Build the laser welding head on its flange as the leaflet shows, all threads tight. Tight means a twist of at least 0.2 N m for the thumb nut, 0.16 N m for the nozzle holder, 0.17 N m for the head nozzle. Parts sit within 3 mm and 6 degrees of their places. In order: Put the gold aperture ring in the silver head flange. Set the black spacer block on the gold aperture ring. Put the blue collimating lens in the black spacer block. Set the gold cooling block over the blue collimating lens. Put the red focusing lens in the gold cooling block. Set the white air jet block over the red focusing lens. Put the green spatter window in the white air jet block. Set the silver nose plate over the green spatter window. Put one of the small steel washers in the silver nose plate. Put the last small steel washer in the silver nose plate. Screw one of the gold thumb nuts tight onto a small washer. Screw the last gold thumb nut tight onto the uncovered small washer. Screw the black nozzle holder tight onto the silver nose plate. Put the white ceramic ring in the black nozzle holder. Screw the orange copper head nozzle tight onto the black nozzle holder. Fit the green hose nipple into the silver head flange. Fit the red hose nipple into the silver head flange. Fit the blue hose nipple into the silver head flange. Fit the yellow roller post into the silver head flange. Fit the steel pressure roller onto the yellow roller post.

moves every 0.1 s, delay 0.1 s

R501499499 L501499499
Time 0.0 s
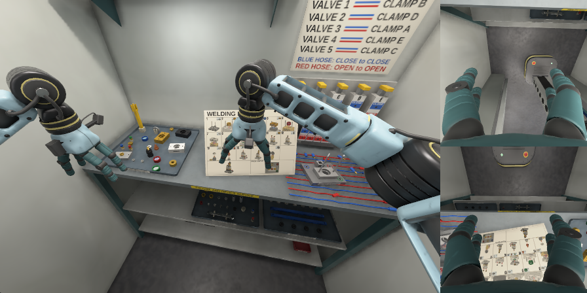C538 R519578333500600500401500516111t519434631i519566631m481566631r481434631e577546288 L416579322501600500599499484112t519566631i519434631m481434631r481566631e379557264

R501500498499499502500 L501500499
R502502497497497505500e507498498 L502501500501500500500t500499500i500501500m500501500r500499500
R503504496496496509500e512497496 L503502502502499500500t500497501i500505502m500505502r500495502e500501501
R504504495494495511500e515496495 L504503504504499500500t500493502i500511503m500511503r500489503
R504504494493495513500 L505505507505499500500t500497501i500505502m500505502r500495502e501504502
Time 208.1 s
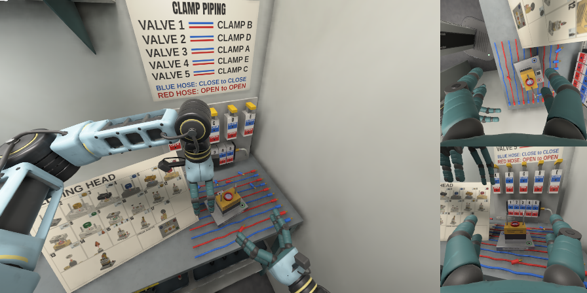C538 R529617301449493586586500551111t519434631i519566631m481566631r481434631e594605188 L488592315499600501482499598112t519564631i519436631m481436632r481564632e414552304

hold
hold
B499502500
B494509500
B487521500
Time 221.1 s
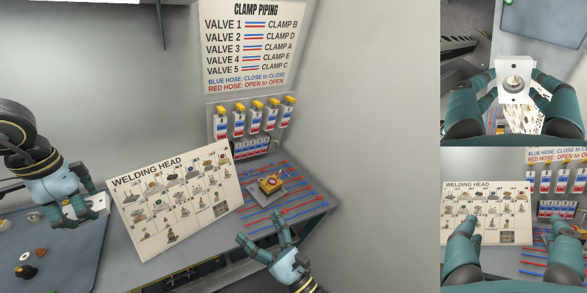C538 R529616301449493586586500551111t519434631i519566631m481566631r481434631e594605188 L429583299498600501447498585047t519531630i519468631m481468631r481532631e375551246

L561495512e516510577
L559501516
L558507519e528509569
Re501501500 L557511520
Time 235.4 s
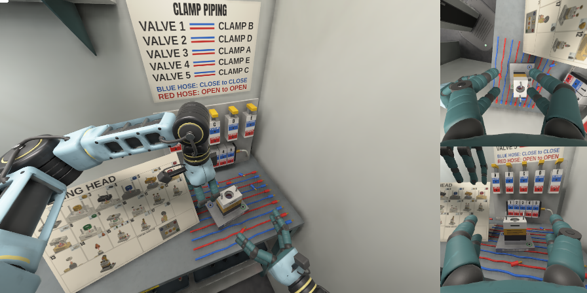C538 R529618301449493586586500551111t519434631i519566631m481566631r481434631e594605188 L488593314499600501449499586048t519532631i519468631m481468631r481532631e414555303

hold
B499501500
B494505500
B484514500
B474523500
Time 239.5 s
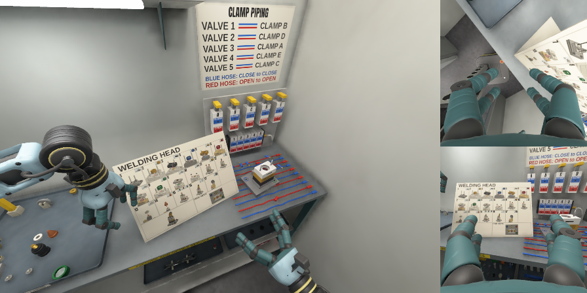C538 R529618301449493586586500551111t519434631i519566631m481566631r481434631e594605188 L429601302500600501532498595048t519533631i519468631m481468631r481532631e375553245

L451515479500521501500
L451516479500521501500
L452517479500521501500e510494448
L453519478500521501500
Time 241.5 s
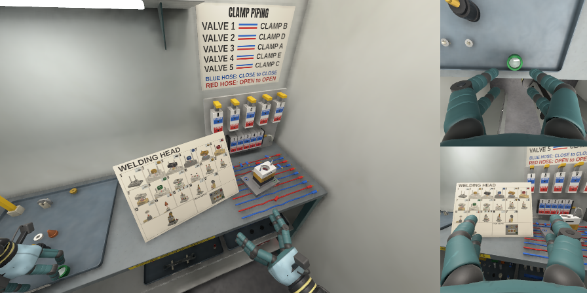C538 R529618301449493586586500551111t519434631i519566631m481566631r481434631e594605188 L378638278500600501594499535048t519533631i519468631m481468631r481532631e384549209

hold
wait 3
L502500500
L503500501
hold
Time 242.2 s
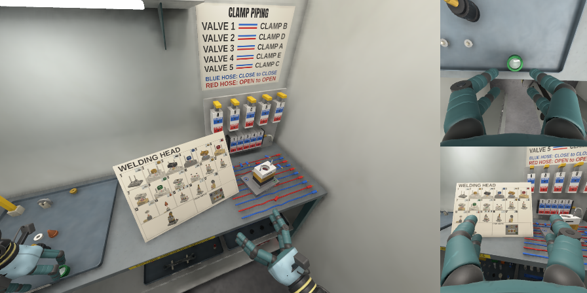C538 R529618301449493586586500551111t519434631i519566631m481566631r481434631e594605188 L378638278500600501594499535048t519533631i519468631m481468631r481532631e383549210

hold
L501499500
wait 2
L500501500
L500503499
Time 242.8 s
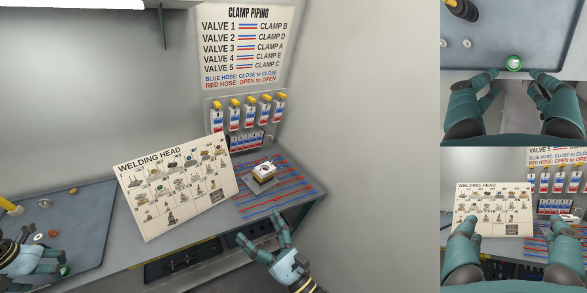C538 R529618301449493586586500551111t519434631i519566631m481566631r481434631e594605188 L378638278500600501594499535048t519533631i519468631m481468631r481532631e383549210

L500505499
L501507499
L501509499e499505501
L501511499
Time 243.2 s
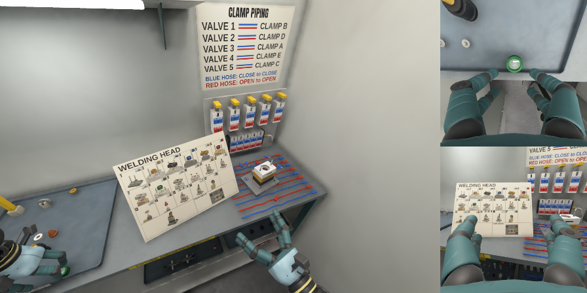C538 R529617301449493586586500551111t519434631i519566631m481566631r481434631e594605188 L378640278500600501594499535048t519533631i519468631m481468631r481532631e383550211

L502512499
L502513499
L502514499
L502514499
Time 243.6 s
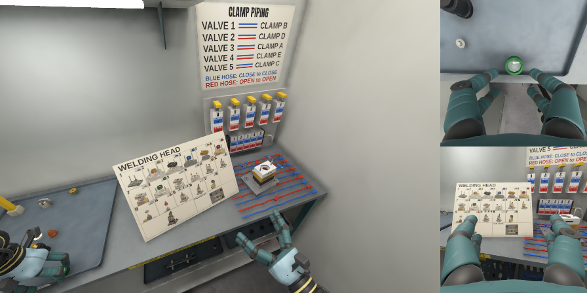C538 R529617301449493586586500551111t519434631i519566631m481566631r481434631e594605188 L378644278500600501594499535048t519533631i519468631m481468631r481532631e382551212

L501514499
L501513499
L501512499
L501510499
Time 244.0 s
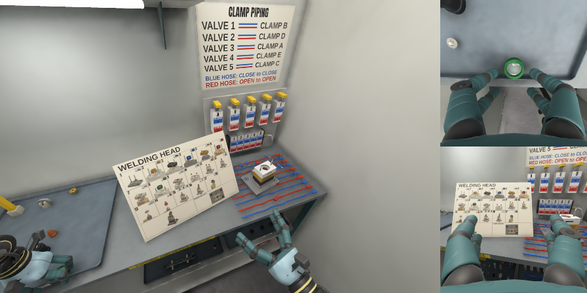C538 R529617301449493586586500551111t519434631i519566631m481566631r481434631e594605188 L378649277500600501594499535048t519533631i519468631m481468631r481532631e381551214

L501507499
L501505500
hold
hold
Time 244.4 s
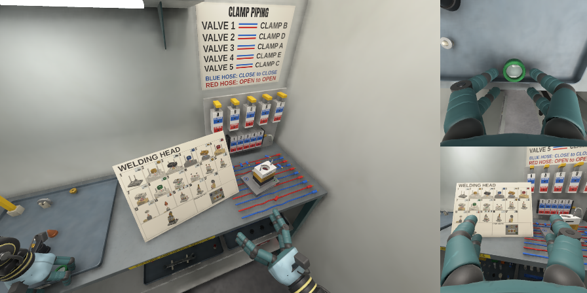C538 R529617301449493586586500551111t519434631i519566631m481566631r481434631e594605188 L378651277500600501594499535048t519533631i519468631m481468631r481532631e381552215

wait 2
L501500501t500498500i500503500m500503500r500497500
Lt500494499i500510498m500510498r500490498
Lt500495500i500505500m500505500r500495500
Lt500496500i500504500m500504500r500496500
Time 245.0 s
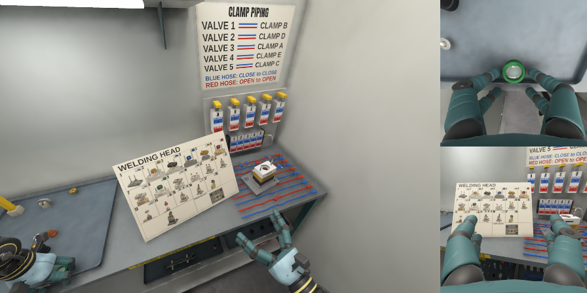C538 R529617301449493586586500551111t519434631i519566631m481566631r481434631e594605188 L378651278500600501594499535038t519528630i519474630m481474630r481526630e381552215

Lt500496501i500503501m500503501r500497501
Lt500496501i500504501m500504501r500496501
Lt500496500i500504500m500504500r500496500
Lt500499500i500499500m500505500r500495500
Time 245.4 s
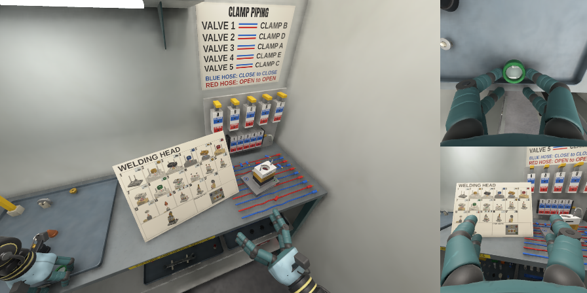C538 R529617301449493586586500551111t519434631i519566631m481566631r481434631e594605188 L378651278500600501594499535032t519525631i519476631m481477631r481523631e381552215

L501500500i500499500m500505500r500495500
Lm500505500r500495500
Lm500505500r500495500
Lm500505500r500495500
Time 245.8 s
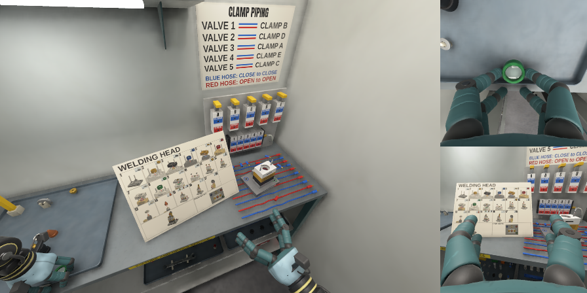C538 R529617301449493586586500551111t519434631i519566631m481566631r481434631e594605188 L378651278500600501594499535034t519525631i519475631m481483631r481517631e380552215

Lm500505500r500495500
Lm500505500r500495500
Lm500505500r500495500
Lm500505500r500495500
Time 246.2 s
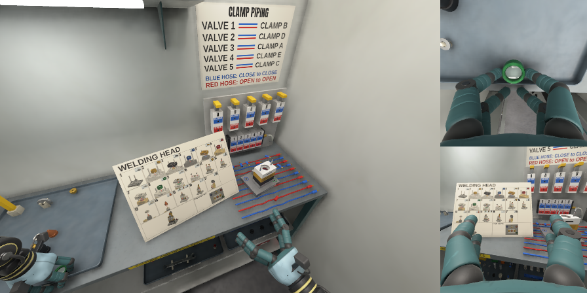C538 R529617301449493586586500551111t519434631i519566631m481566631r481434631e594605188 L378651278500600501594499535034t519525631i519475631m481488631r481512631e380552215

Lm500505500r500495500
Lm500505500r500495500
Lt500499500i500501500
Lt500493498i500510497m500508496r500492496
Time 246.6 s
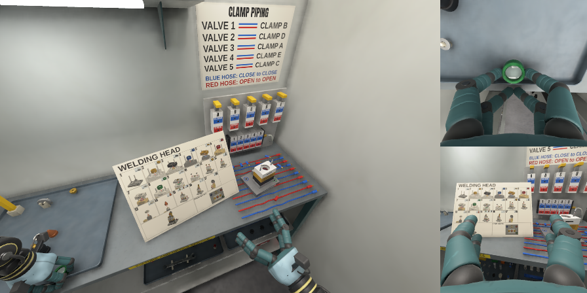C538 R529617301449493586586500551111t519434631i519566631m481566631r481434631e594605188 L378651278500600501594499535032t519524631i519476631m481493631r481507631e380552215

Lt500487496i500519494m500515491r500485491
Lt500484494i500524491m500520487r500480487
Lm500519489r500481489
Lt500486495i500524491m500519489r500481489
Lt500486496
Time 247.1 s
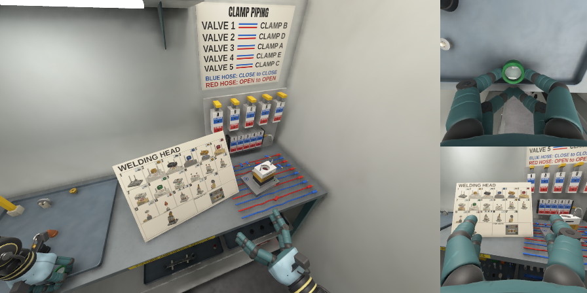C538 R529617301449493586586500551111t519434631i519566631m481566631r481434631e594605188 L378651278500600501594499535029t519522630i519477631m481495630r481505630e380552215

hold
hold
L501494500
L500488500e503500492
L500479500
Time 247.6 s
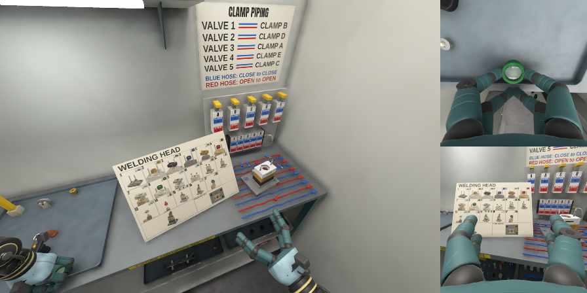C538 R529617301449493586586500551111t519434631i519566631m481566631r481434631e594605188 L378651278500600501594499535029t519522630i519477631m481495630r481505630e381552215

L501471501
L503463502500499500500
L507457504500497500500e508493486
L517456509500494500500
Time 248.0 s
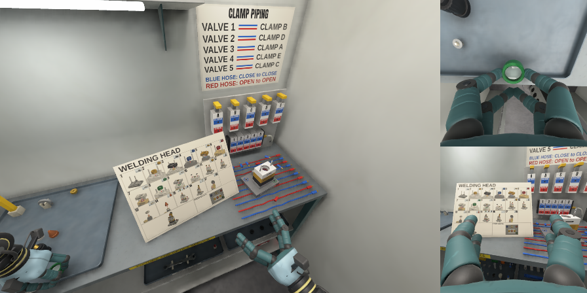C538 R529618301449493586586500551111t519434631i519566631m481566631r481434631e594605189 L379643278500600501593499536029t519522630i519477631m481495630r481505630e383551210

L528457514500491500500
L537460517500488499500
L541462520500487499500e495503510
L542463521499486499500
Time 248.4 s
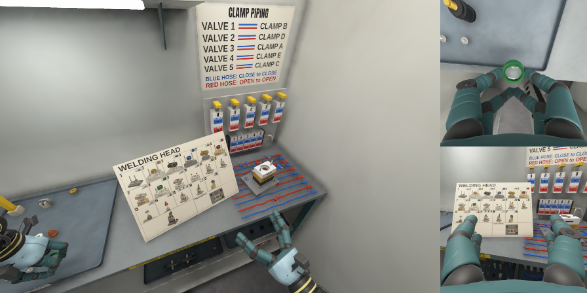C538 R529617301449493586586500551111t519434631i519566631m481566631r481434631e594605188 L386629282500600502590499545029t519522630i519477631m481495630r481505630e383549210

L541463522499486500500
L542462522500486500500
L543464521500486500500
L547470521500487499500
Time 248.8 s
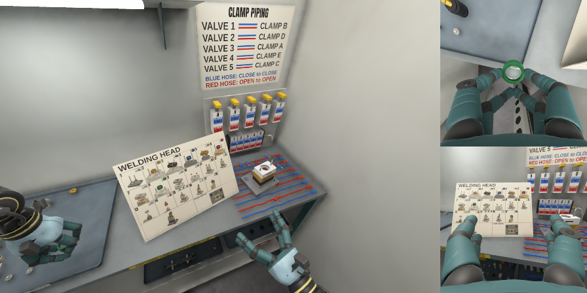C538 R529617301449493586586500551111t519434631i519566631m481566631r481434631e594605188 L401616290500600501581499559029t519522630i519477631m481495630r481505630e380550217

L550477521500488499500e487508544
L552482521500489499500
L553486520500490499500
L553487520500490499500
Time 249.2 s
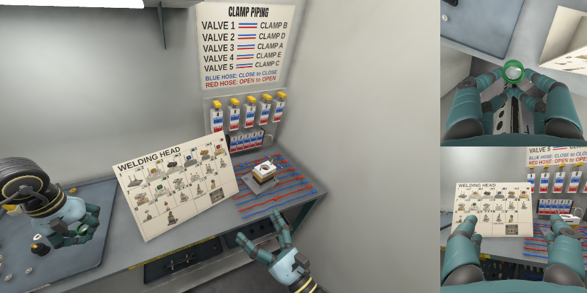C538 R529616301449493586586500551111t519434631i519566631m481566631r481434631e594605188 L414609296500600501574499567029t519522630i519477631m481495630r481505630e376552232

L554489520500490499500
L554489521500490500500
L555490522500490500500e509507571
L556491521500491500500
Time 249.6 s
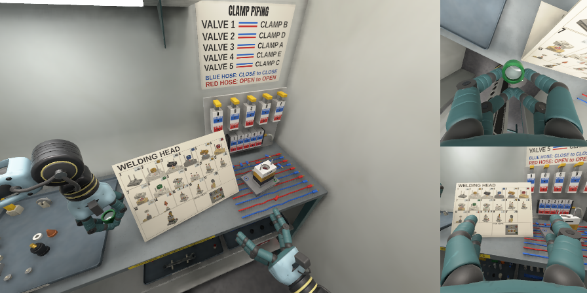C538 R529616301449493586586500551111t519434631i519566631m481566631r481434631e594605188 L430605302500600501566500575029t519522630i519477631m481495630r481505630e376554253

L556494520500492499500
L557498518501493499500e525506564
Re500500500 L556501517501494499500
L556502517501495499500e534503557
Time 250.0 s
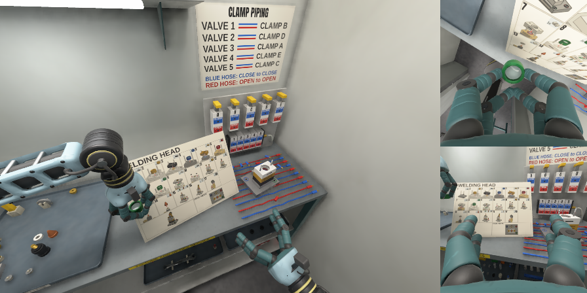C538 R529618301449493586586500551111t519434631i519566631m481566631r481434631e594605188 L448605309500600501559500581029t519522630i519477631m481495630r481505630e383558274

L556502517501495500500
L556501518501495500500
L556502518501495500500
L555503518501495499500
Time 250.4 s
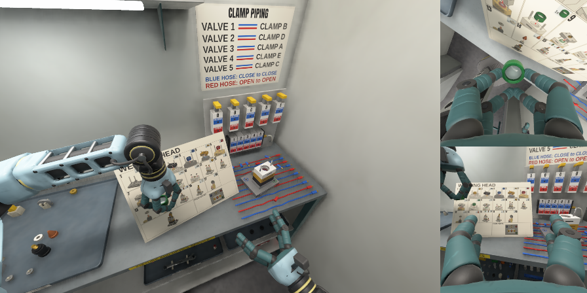C538 R529618301449493586586500551111t519434631i519566631m481566631r481434631e594605188 L465606315499600501554500584029t519522630i519477631m481495630r481505630e396560291

L555502518501495499500
L555501518501495499500
L555500519501495499500
L555500519501495499500e551497525
